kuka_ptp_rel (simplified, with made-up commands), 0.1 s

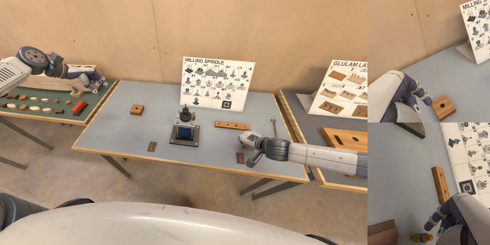R joints 77 63 -118 116 15 -39 50, 487 -265 36, 21 -26 -94, 77 64 0, 13, tips 15 27 124, 15 67 126, 7 43 74, -10 40 66, -21 40 59. L joints 82 77 -83 78 120 -56 -11, 570 456 258, -7 -42 -91, -98 17 0, 21, tips 16 -21 124, 15 -72 126, 7 -43 74, -10 -40 66, -21 -40 59. Torso joints 705. Camera 124 10 649, 61 8 -79, 13 -99 0

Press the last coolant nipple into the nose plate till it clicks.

R: GRIP(8.1)
R: SET_thumb({thumb_x -0.1, thumb_y 5.0, thumb_z 0.0})
R: SET_index({index_x 0.1, index_y -6.1, index_z 0.0})
